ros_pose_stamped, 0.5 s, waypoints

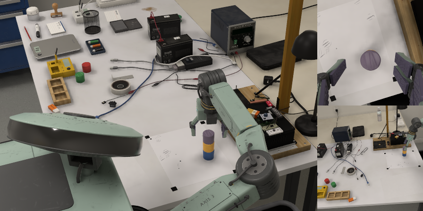R 624 441 121, 8 25 -96, 95 -31 0, 88. Camera 69 -756 1174, 25 77 -58, 94 -33 -4
pose: {position: {x: 0.6243, y: 0.4412, z: 0.1212}, orientation: {x: -0.801, y: -0.583, z: -0.109, w: 0.079}}
gripper: {position: 0.0878}

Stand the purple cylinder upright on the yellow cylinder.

pose: {position: {x: 0.6205, y: 0.4263, z: 0.1806}, orientation: {x: -0.802, y: -0.583, z: -0.106, w: 0.078}}
gripper: {position: 0.1093}
